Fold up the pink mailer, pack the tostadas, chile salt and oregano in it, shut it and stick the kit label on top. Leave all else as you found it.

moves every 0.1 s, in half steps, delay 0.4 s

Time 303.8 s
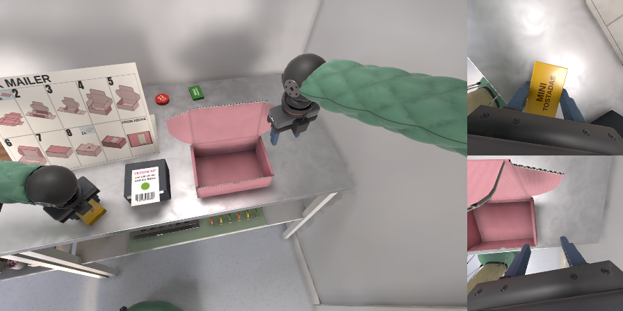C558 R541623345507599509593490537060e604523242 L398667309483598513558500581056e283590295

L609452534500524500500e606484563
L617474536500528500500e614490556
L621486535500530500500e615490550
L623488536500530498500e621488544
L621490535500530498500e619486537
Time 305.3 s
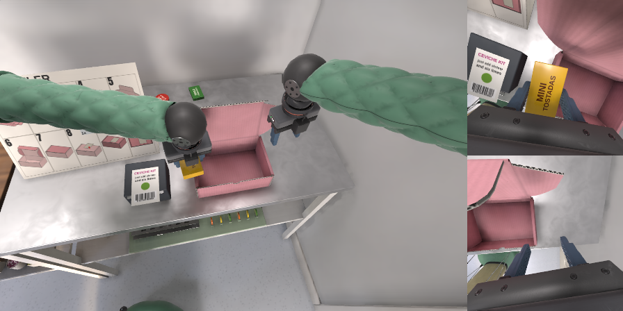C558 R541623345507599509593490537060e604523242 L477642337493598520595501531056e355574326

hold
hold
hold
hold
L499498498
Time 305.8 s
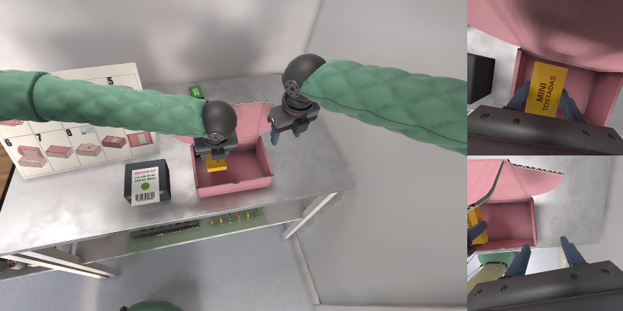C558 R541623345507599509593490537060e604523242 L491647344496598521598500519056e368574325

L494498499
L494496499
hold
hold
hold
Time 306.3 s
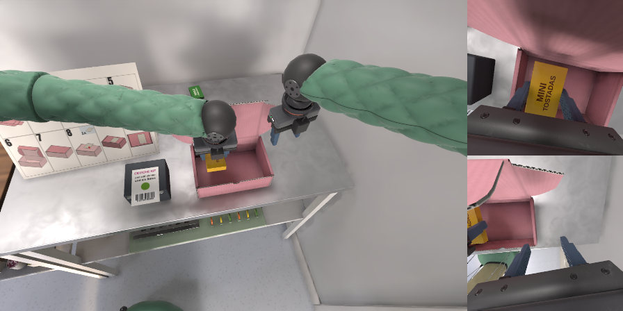C558 R541623345507599509593490537060e604523242 L491647344496598521598500519056e368574325

L499514496
L497534495
L497554495500498500500
L497562495e516528483
L497562495
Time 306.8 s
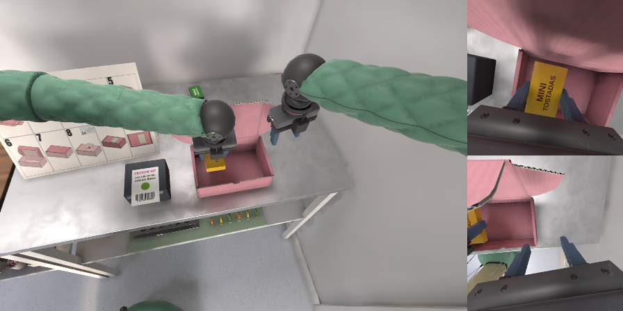C558 R540623345507599509593490537060e604523242 L491647344496598521598500519056e368574325

L497556497
L497546497
L499534498500500500514
L499518498
hold
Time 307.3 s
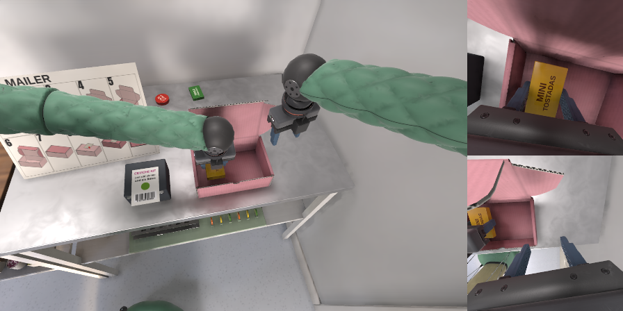C558 R541623345507599509593490537060e604523242 L491659344495598521598500520056e369580322

hold
L499490498
L499458498e506478510
R495492497 L497424497500500498495
R486468490501494502500 L497410495
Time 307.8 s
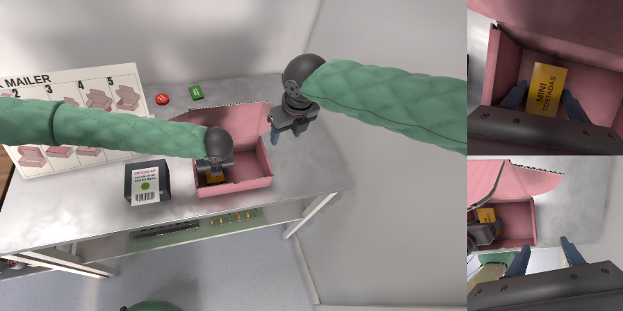C558 R541623345507599509593490537060e604523242 L491669344495598520598501520070e370585319

R475438486501490502500 L495418486500500500489
R468402488503486505500e503482488 L482416473502506500500e488464518
R463380499503484505505e501476496 L464416461502514499500e466462521
R454384520503482505500 L437432444503524497500e434470519
R443406540502482507500 L416452428501532494495e410480513
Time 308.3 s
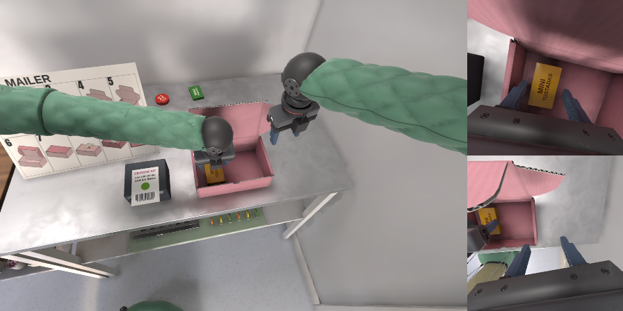C558 R540621345506599509592491538060e604523241 L491657343496598521598499520067e368579323

R430442570502480507500 L406464422501536494500e399482509
R420474592502480507505 L408468422501538494500e403482503
R411494604502478507500 L404468419503538495500e402480499
R411504604504478507500 L404468419503538495496e400476497
R410518600504480507500 L405468417503538495500e399474492
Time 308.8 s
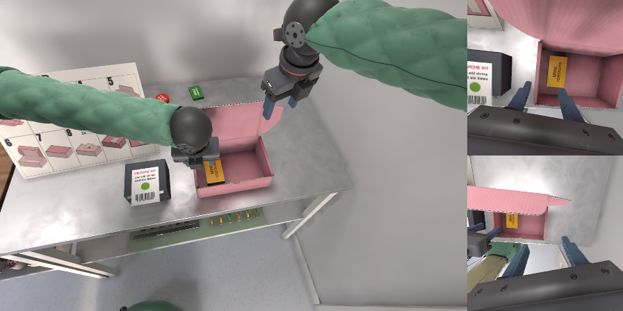C558 R529595347500599513586494551065e604518242 L479639331502597523600497504054e352570327

R410530593504484507500 L411470423501536494500e404474489
R410544585505486505500 L444478450501522496500
R410556585505486505504 L477492476
R412560586505486505500
R412560584505488505500e414534603
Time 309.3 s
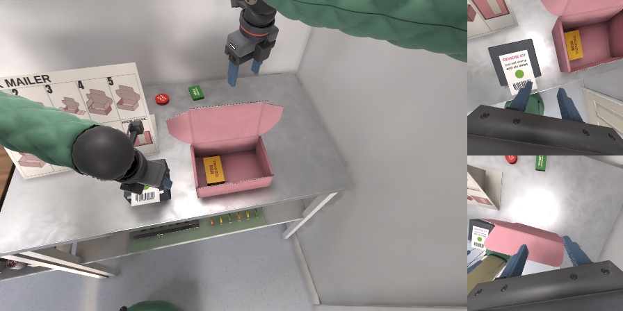C558 R507594374491599513575498566070e592514271 L455631311516596524595491470050e325564327

R406562582503486505500e406536601
R408564575503486503500
R408576564505486503500
R410588557505486505505
R414598549505486505500e405576563
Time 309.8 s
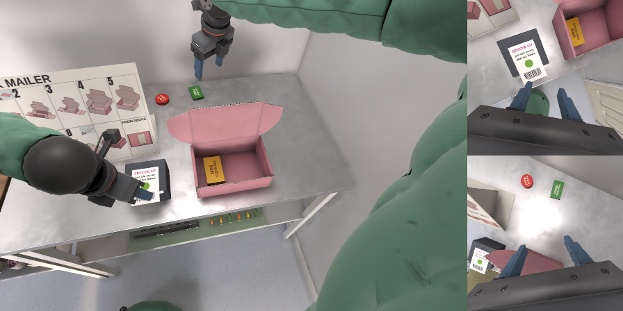C558 R483609396484598514566500575074e572519297 L449628305520595522592490461050e317562325

R413602547505486505500e394578563
R415598547505486505500e392580554
R411598546503488505500e383588550
R409590546503492503500e373586548
R409580544e371580539
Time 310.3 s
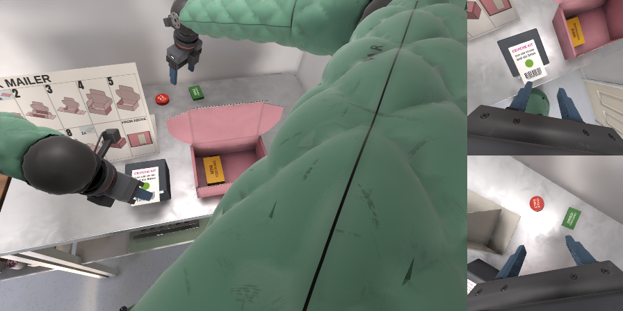C558 R459630414478597514555501583079e550533316 L448628305520595522592490461050e317562325

R440552527e406558525
hold
hold
R505494495502500500500
hold
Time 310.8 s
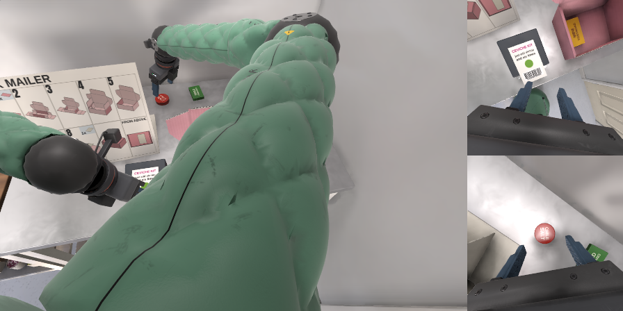C558 R436655426474596513547501588079e523550327 L448628305520595522592490461050e318562325

R499502498
R497526497
R499550498
R501558496
R500546498500500500468e456542502
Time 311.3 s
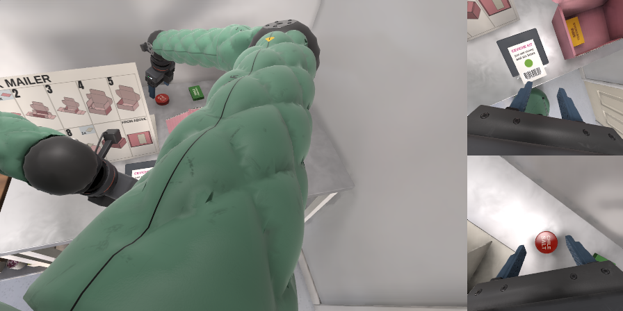C558 R434657427473595514548500588079e520552328 L449628305520595522592490461050e318562325

R500524498e465528502
R499504498
hold
hold
hold
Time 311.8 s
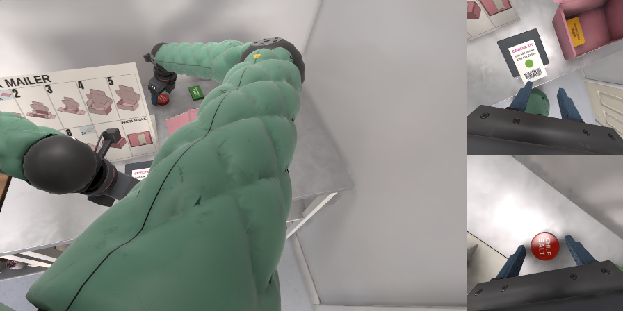C558 R434669427474595513547501588079e516559327 L448628305520595522592490461050e318562325

R499490498500500498492
R501464496
R506430491
R521400480500502500500e540452497
R539384466500504500500e562438490
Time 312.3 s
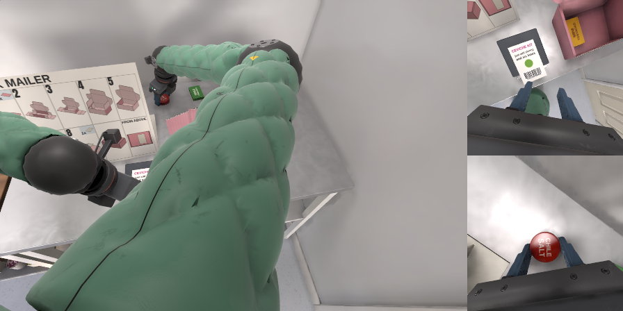C558 R434670427473595514547501588054e515560327 L448628305520595522592490461050e318562325

R554384453500506500500e577438477
R565388444500510500500e584440469
R570392439498516501500e585442461
R570396439498518501500e583446454
R573396435498520500500e580448451 L496498499
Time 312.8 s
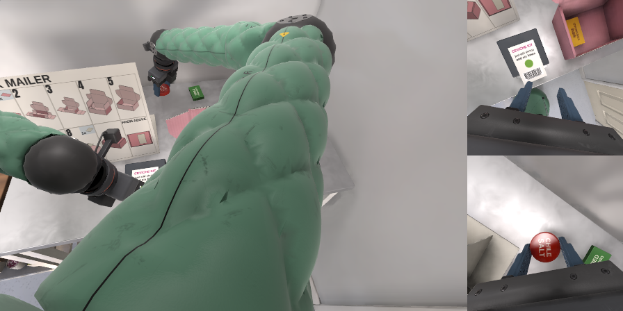C558 R438652424474596515549500587054e527547326 L448628305520595522592490461050e318562326

R572398433498520500500e580450443
R574406423498520500500e579456437
R574416415498518500500e578464430
R571422408498518500500e576466424
R571426402500518500500
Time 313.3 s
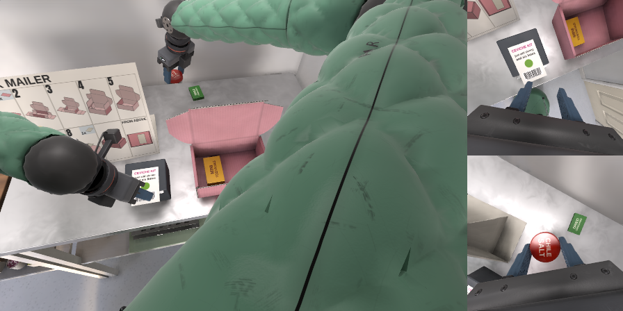C558 R457625410476595519560500580054e553529313 L448628305520595522592490461050e318562325

R569426401498516500500
R571428400498516500500
R572438398498518500500e562486404
R568454395498520500500e556492402
R569470385498524500500e560504389
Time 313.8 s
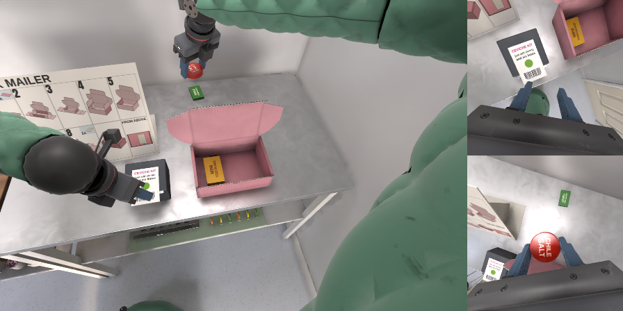C558 R476603388479595523573500568054e577518292 L448628305520595522592490461050e317562325

R568488381498526500500e552514387
R568500379498526500500e547516382
R562512387500526500500
R550536411500524500500
R540572436498522500500
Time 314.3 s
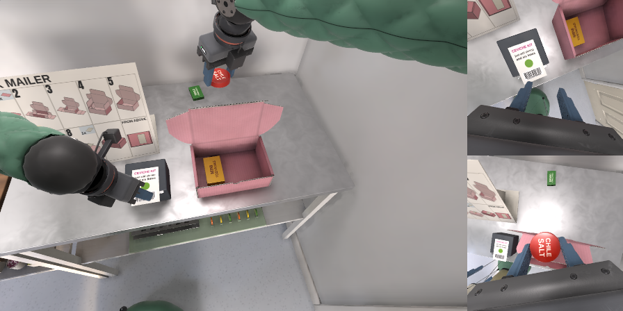C558 R495590362484595525584500555054e596515263 L448628305520595522592490461050e317562325

R529604466498518500500
R522626487500516500500
R509628504500512500500e489518545
R500624518500508500500e482520568
R488614540500506498500e473520594
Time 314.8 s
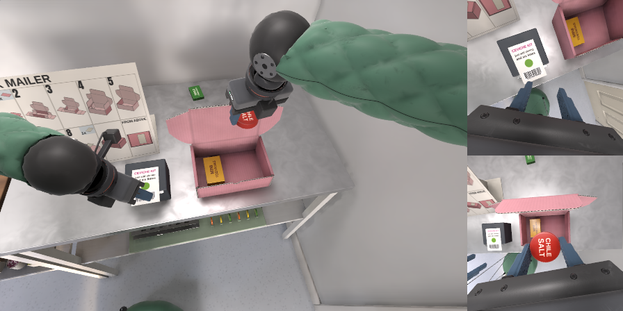C558 R511598337489595528594500535054e606521236 L448628304520595522592490461050e317562325

R484610558e464530609
R489590582502506500500e457530609
R499568588502508500500e459526595
R502536560
R499506520
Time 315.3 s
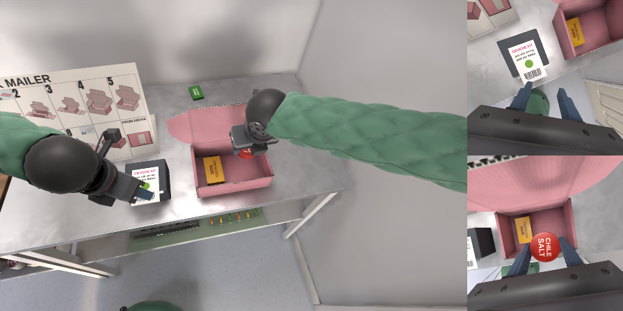C558 R514631340492596528597500525054e602526247 L448628305520595522592490461050e317562325

R500492500502502500500
hold
hold
hold
hold
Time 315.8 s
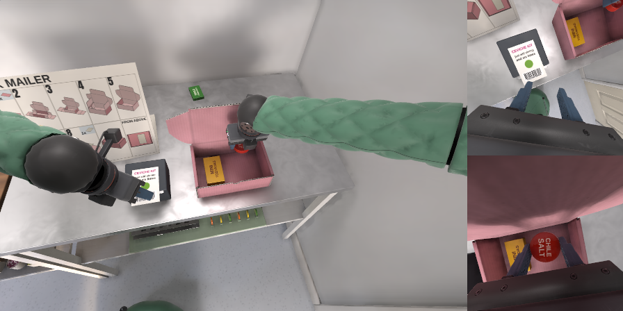C558 R513647356494596529598500521054e595531263 L448629305520596522592490461050e317562325

R496496501
R494496501
R494496501
R494496499
hold
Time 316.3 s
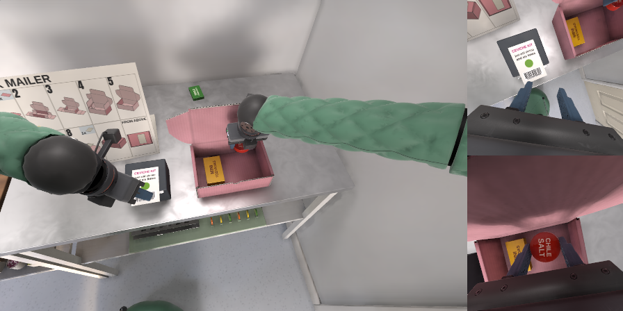C558 R513647356493595529598501520054e595531264 L448628305520595522592490461050e317562325

hold
R499514496
R499532494
R499552494
R499562494e480528532
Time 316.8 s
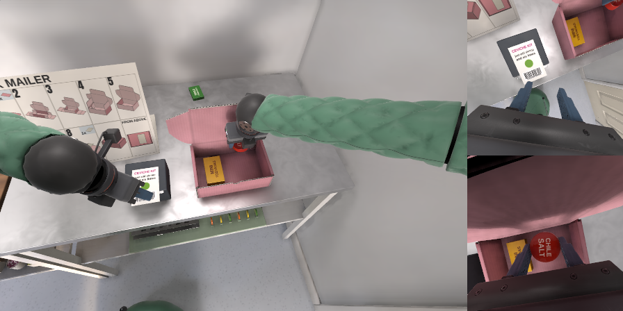C558 R512647357493595529598501520054e595531264 L448628305520595522592490461050e317562325

R499562494e480526532
R497554495e480522532
R499546496e481524528
R499536496500500498514
R499518498500500498513
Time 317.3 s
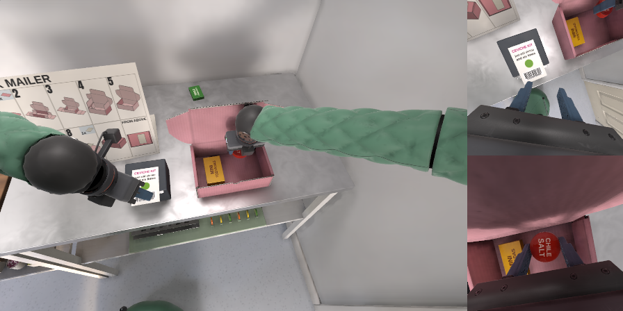C558 R512657356493595529598501520054e593535267 L448628305520595522592490461050e317562325

hold
hold
R499490498
R499458498
R497422495
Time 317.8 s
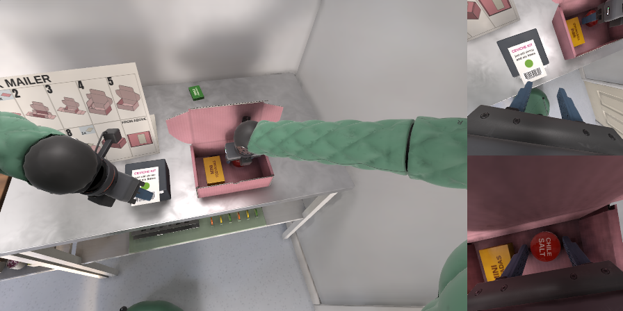C558 R512669356494596529598500520068e590540271 L448628305520595522592490461050e317562325

R501414478
R506422458500498500500e524468459
R507410444500496500500e531466442
R508390440498494500500e533460430
R508378442498492500500e530464425
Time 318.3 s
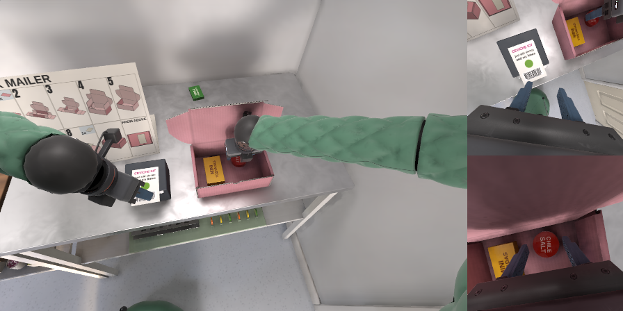C558 R512663356494595529598500520067e592537268 L448628305520595522592490461050e317562325

R503372451498488500500e526470428
R500370467499482498500e517472445
R495366485499476498506
R490366500497470495500
R486372515497464495509
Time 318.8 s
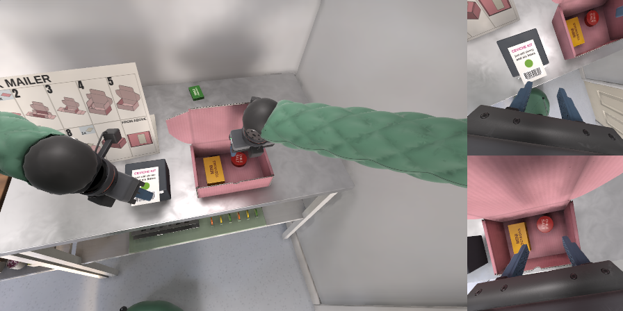C558 R514639344493595529597500523067e601527249 L448628305520595522592490461050e317562325

R476394541497458495500
R467424568495454495504e479472579
R459458595495448495500e461470618
R454482616496442493503e451474634
R450500622498444493500e439482642
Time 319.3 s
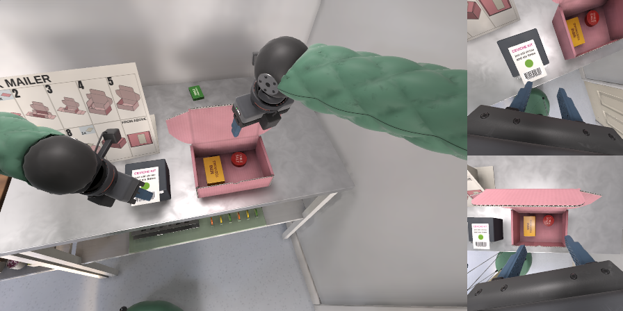C558 R514602340490596526589498546076e605521237 L448628305520595522592490461050e317562325

R449512617498448493500e432494638
R451530610499454496500e428504629
R452550606499458496505e423514623
R454558606501464496500e415524622
R454564604499466496500e410534616
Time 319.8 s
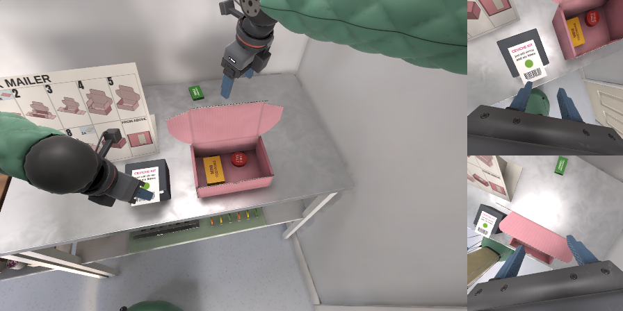C558 R504593365485598515558496581083e595514264 L448629305520596522592490461050e317562325

R453568600499466496500e406542609
R454574596501464496506e402548602
R456586588501462496500e397560597
R460596579499460494500e393564587
R465604568499460494500e391576579
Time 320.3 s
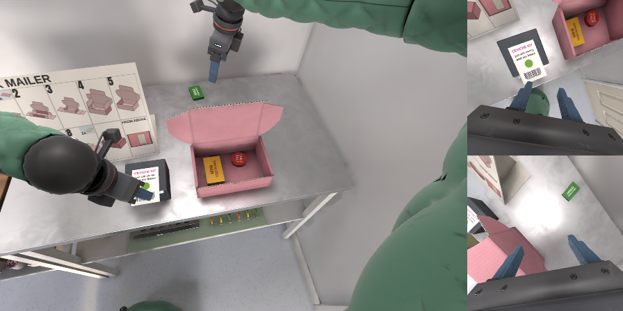C558 R492604391484598508527497596088e576517293 L448628305520595522592490461050e317562325

R466606564499460494504e384582571
R464610565499464496500e373592566
R460602573501472496500e357594566
R459588577503482497500e348592558
R459578577503488497500e332592550
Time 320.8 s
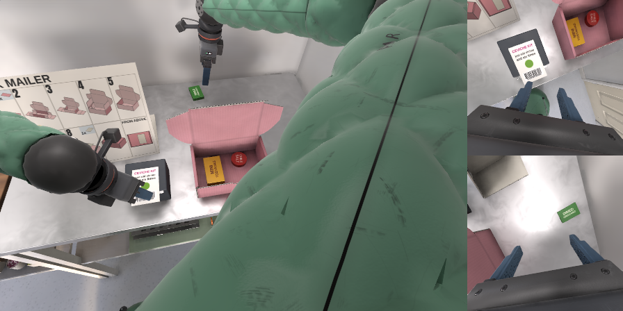C558 R480629417486599500489499599094e551529315 L448628305520595522592490461050e317562325

R471554553
R488522518500498498500
hold
hold
R501524494502500499500
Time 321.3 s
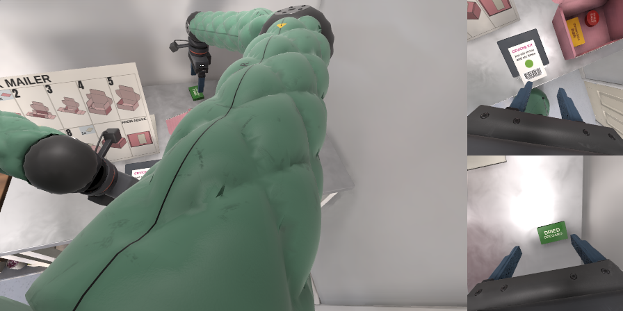C558 R469654437489599496466500594098e519549329 L448628305520595522592490461050e318562325

R497552495502500499500
R493562494
R495548497502500499468
R499524496
R499504494
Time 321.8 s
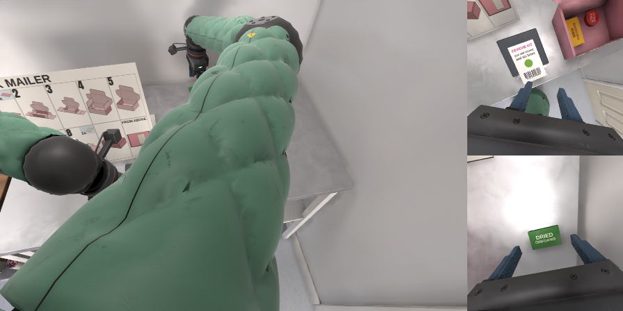C558 R468659439490599496465500593098e513553330 L449628304520595522592490461050e318562325

hold
R499490496500500500500
R499460496e475494508
R502428490500502500493e508468508
R512398474500504500504e550444498
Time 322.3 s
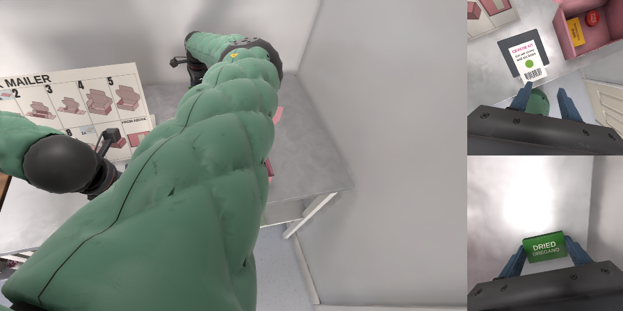C558 R468670439490599497465500593073e508560329 L448628305520595522592490461050e318562325

R521384454500508500500e577434486
R534378434500514500500e597428472
R540384421500522502500e599436464
R542388418498532501500e592438458
R542386418498540500500e587436453
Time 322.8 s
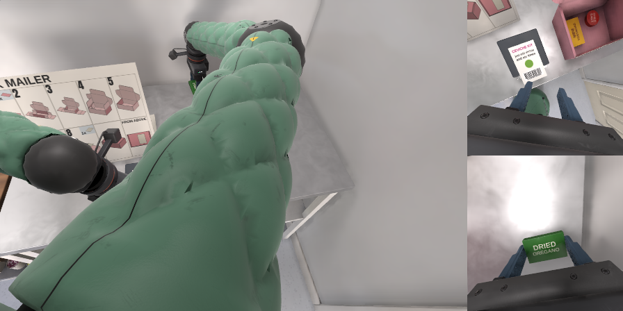C558 R469659437490599497466500594073e518551329 L448628305520595522592490461050e318562325

R541390415498544500500e583438446
R540396409498544501500e580448441 Le496496499
R543402399498542501500e580454433 Le498498500
R545412389498540500500e580460425
R543416389498538500500e574464421
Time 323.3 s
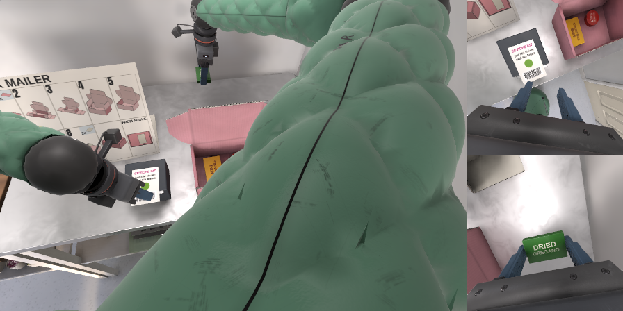C558 R479629418490599500488498599073e549529317 L449628305520595522592490461050e318562325

R544418385498538501500e572470416
R542424387498536501500
R543434383498538500500
R543450381498544500500
R543466373498550501500e560500397
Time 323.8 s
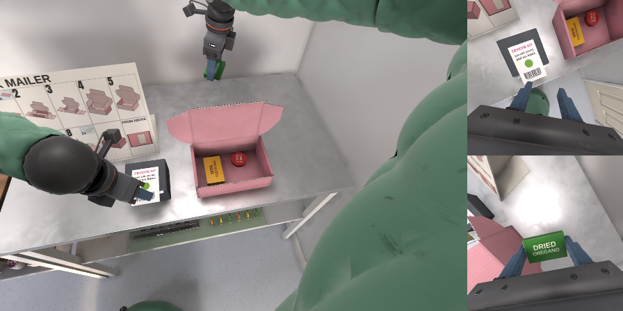C558 R491605392490599504526498597073e574514295 L448628305520595522592490461050e317562325

R544484367498554501500
R544496369498554500500
R543520381498554500500
R535544406498550500500
R523584438498544500500e513524464
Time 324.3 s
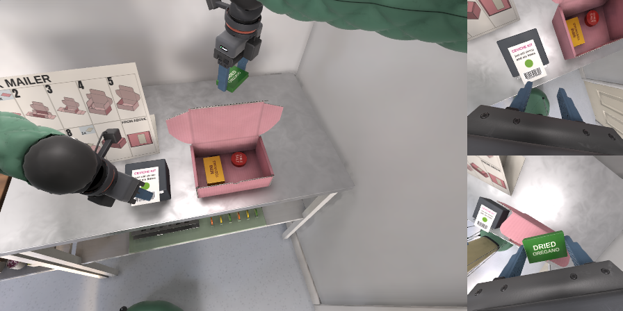C558 R503591362491599508559499580073e593511267 L448628305520595522592490461050e317562325

R514614468500536500500e499522504
R506632493500530500500e492524533
R500632508500524500500e484524552
R493628527500514500500
R491620539502508500500
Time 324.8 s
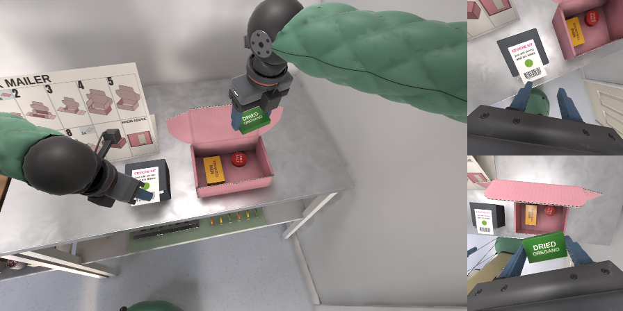C558 R513597337495599510587500549073e603518244 L448628305520595522592490461050e317562325

R497608522502512500500
R507592496502518500500e480532540
R508552485502514500500
hold
hold
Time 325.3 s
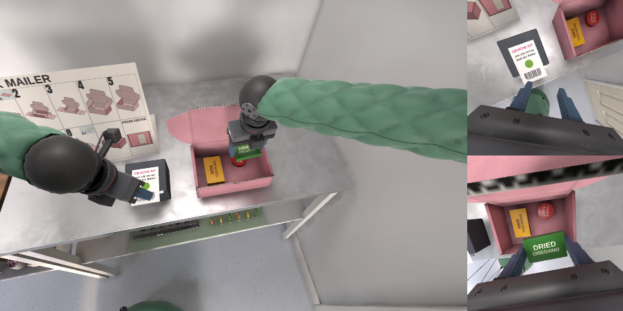C558 R514631339497599510596500530073e599524257 L448628305520595522592490461050e317562325

hold
hold
R498498500
R500506500
R500522498
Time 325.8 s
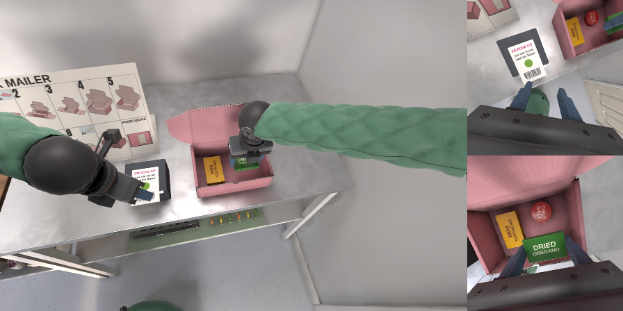C558 R515647340497599511598500520073e597528260 L448628305520595522592490461050e317562325

R500540498 L499496498
R500554498
R500560498e478522540
R499558498
R498552500 L499498498
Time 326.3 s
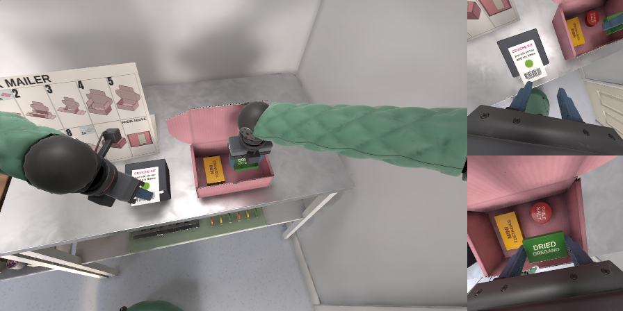C558 R515650340497599511598500520073e596529261 L448628305520595522592490461050e317562325

R499542498
R499526498500500500514
R499510496 L499496498
hold
hold
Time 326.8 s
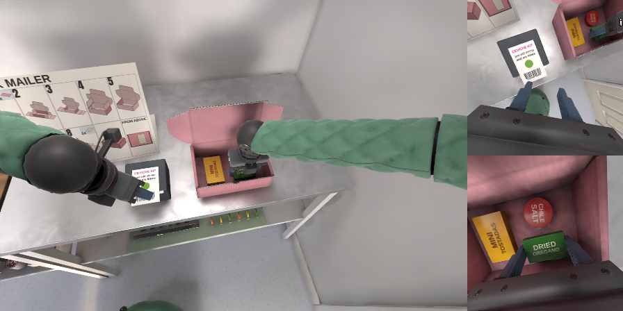C558 R515665340498599511598500520073e593535267 L448628305520595522592490461050e317562325

R499476498
R500440498
R500414498500500498486e512468482 L500494508502508499500
R497414497 L504484528505520495500
R500414500502494500474 L506476553506532491500
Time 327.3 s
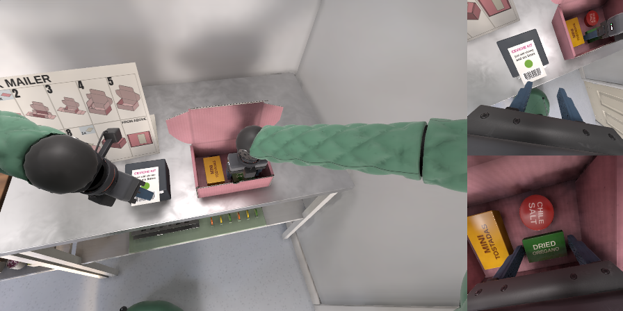C558 R515669340497599511598500520087e592536269 L449628305520595522592490461050e317562325

R509414504503484505500 L507468572509544490500
R524422512506470508500 L509466580511550488500e464442504
R535438519510454511500 L511462583511552488500
R543448525511444513496 L512462587511552488500
R544456523513440515500 L511464583509550488500
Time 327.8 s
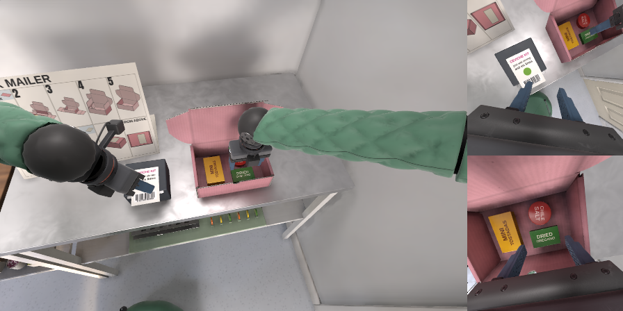C558 R516651340498599512598500522066e596529261 L450626311526594522585489449050e313558326

R547456526513438515500 L508468588509550488500
R546458523513438513500e507492481 L504476587509544490500e497470503
R543456525515438514500e502492492 L501486589509538490500e503478505
R545454527515438516500 L497490590508534492500
R545456527513438515496 L495494571506524493500
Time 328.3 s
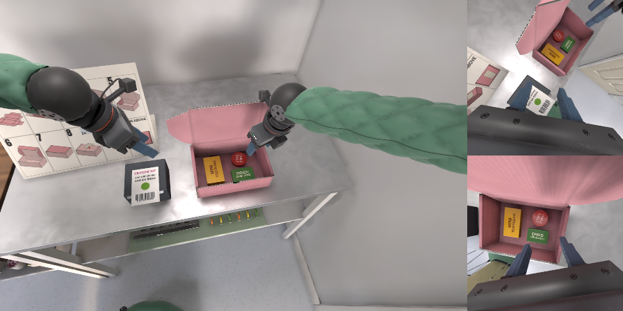C558 R525635346481597515580506559057e603525246 L452617333543589514552488416050e305543326

R543458525513440513500 L496496532503512497500
R539458534513442513500
R535458552513442513500
R526460578511446513500e467502601
R519466601510452511500e455500627
